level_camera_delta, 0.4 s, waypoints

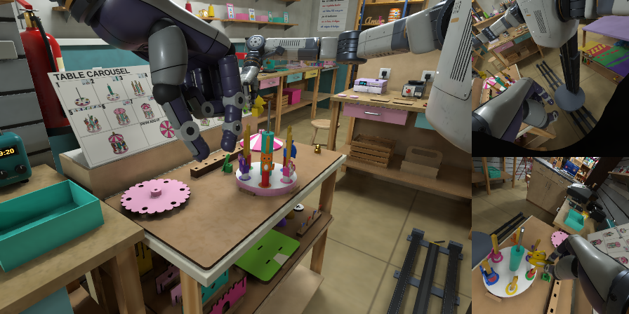R 52 217 956, 13 97 -18, -59 -7 -80, 0, tips 15 41 125, 16 54 126, 6 45 63, -10 42 56, -22 42 51. L -20 86 240, 22 94 -25, -75 0 -66, 6, tips 15 -32 124, 15 -62 125, 7 -43 74, -10 -40 66, -21 -39 59. Base. Camera 471, 0 39 92, 100 0 0

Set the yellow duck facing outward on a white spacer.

R545513515501461498500t504516494i503484494m500500500r500500500l501500501 L500500500t500501500i500500500m500500500r500500500l499500500 B500500500
